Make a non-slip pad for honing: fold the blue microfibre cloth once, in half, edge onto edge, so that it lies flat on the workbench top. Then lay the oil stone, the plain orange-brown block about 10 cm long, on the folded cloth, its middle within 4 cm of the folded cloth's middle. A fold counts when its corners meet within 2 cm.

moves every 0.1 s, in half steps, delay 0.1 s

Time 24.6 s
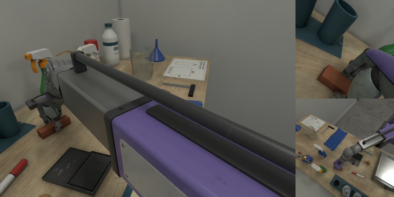C530 R424595374500600500419500558028t515524622i521567623m504567623r488567619l472569608e464543342

Rt500506498m500498499r500495500l500496500
Rt501519493i500489497m500493498r500497499
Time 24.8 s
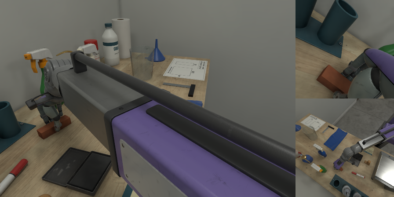C530 R424595374500600500419500558026t515525622i521565623m504567623r487565620l472565608e464543342

Rt503532487i499483495m500490497r500494498
Rt504535485i499481494m501491497r501494498
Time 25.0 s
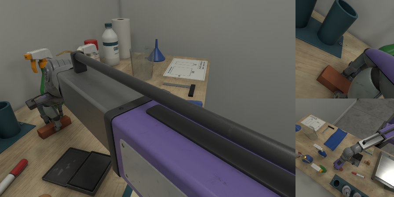C530 R424595374500600500419500558024t515526622i521564623m504565622r487564620l472563608e465543342

R502492498i499480494m501490497l500499500
R502484498i499479494l500498500
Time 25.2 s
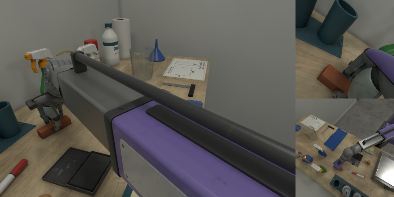C530 R424595374500600500419500558022t516527622i521564623m504564622r487563619l472562608e465544342

R500474500t502534484
R500466500i500478493m500490496
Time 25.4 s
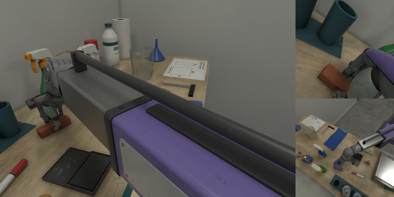C530 R424594374500600500419500558022t517528622i520565623m504564623r488563619l472562608e465543342

R502460500
R502456498
